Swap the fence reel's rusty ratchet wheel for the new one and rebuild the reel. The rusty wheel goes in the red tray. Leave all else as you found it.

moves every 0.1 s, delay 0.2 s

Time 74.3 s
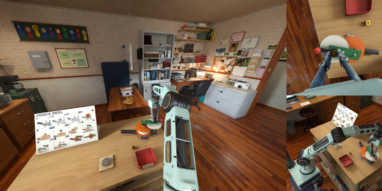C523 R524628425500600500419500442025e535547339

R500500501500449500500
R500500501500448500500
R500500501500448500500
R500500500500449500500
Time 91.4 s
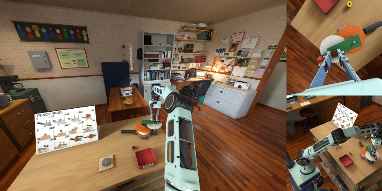C523 R524628425501600500400501510024e537548339

R500499501500449500500e510506501
R500499501500449500500
R500500501500448501500
R500500501500448501500
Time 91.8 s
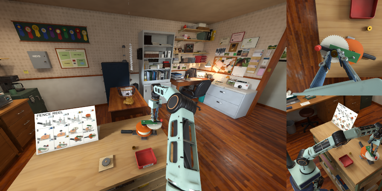C523 R524628425501600500422500438024e540549339

R500500501500448500500
R500500500501448500500
R500500500500449501500e510507501
R500500500500449500500e509509502
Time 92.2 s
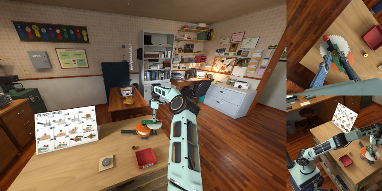C523 R524628425500600500488500401024e543552340

R500500500500449500500e508507501
R501500500500449500500
R500500500500448500500
R500500500500452500500
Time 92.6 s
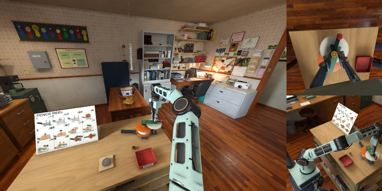C523 R524628425500600500567500426024e547555341

R500500500500470500500
hold
hold
R500500500500500500500
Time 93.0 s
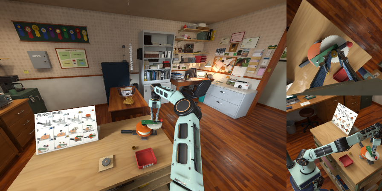C523 R524628425500600500596500471024e548556341

R500500500500499500515
R500500500500500500514
hold
hold
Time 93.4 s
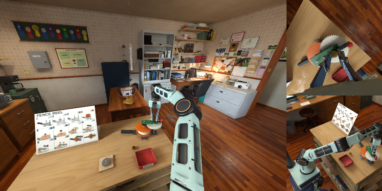C523 R524628425500600500596500473029e549556341

R500500500
hold
R500500499500503500500
R500500500500521500500
R500499500500540500500
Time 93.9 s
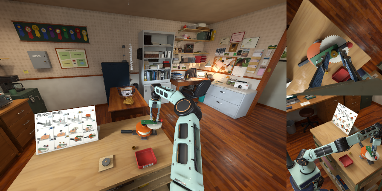C523 R524628425500600500596500472038e549556341

R500500500500550500500e496497499
R501500500500551500500
R500500500500551501500
R499499500500551500500
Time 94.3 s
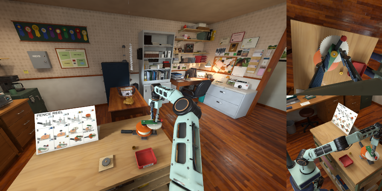C523 R524628425500600500564500423038e547554340

R500499500500551500500
R500499500500551500500
R500500500500551500500e495496499
R500500500500551500500
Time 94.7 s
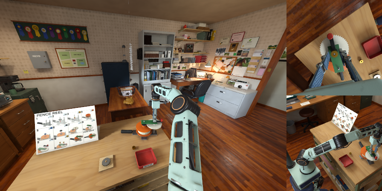C523 R525627425500600500492500400038e544552340

R500500500500551500500
R500500500500551500500
R500500500500551500500
R501500501500551500500
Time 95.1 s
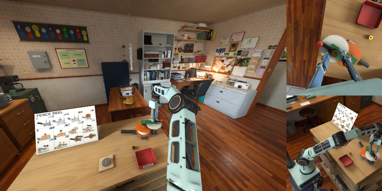C523 R524627425500600500426500433038e541549339

R500500500500551500500e494498500
R500500500500551500500e495497500
R500500499500551500500e493496499
R500500500500551500500
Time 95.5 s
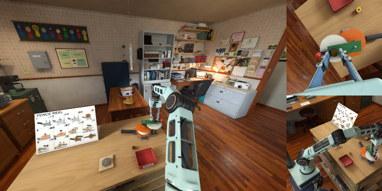C523 R524627425500600500400500504038e538548339

R500500500500551500500
R500500501500551500500
R500500500500550500500
R500500500500551500500
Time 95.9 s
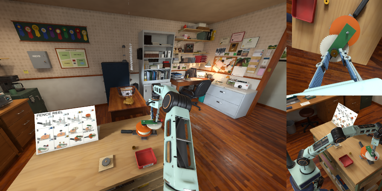C523 R525627425500600500431500572038e534546339

R500500499500551500500
R500500500500551500500e494497499
R500500500500551500500e495498499
R500500500500551500500e492498499
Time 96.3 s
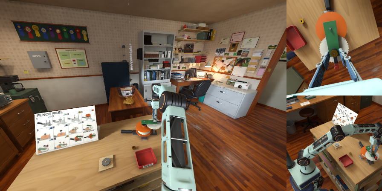C523 R524627425500600500500500600038e530545339

R499500500500552500500e491498499
R500500500500551500500e491499500
R500500500500550500500e491500500
R500500500500547499500e491499500
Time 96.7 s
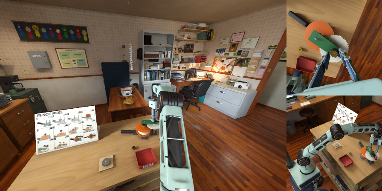C523 R524628425500600500570501572038e527545338

R500499500500530499500
R500500500500511500500
hold
hold
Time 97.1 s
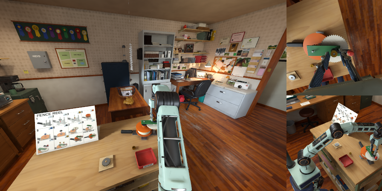C523 R525628425500600500597500525038e523544338

R500500500500500500475
hold
hold
hold
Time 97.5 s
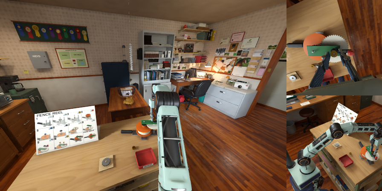C523 R524628425500600500597500524026e523544338

hold
hold
hold
hold
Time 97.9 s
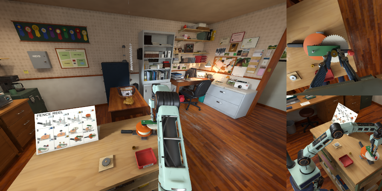C523 R524628425500600500597500524025e523544338

R500500500500479500500
R500500500500457500500
R500500500500449500500
R501499500500449500500
R501499501500449500500
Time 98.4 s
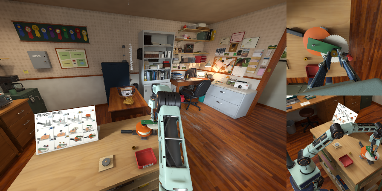C523 R524628425500600500580500561025e524544338

R501499501500449500500e512502500
R500499500501448500500e512502499
R500499500500449500500e510501499
R500499500500449500500e509502500
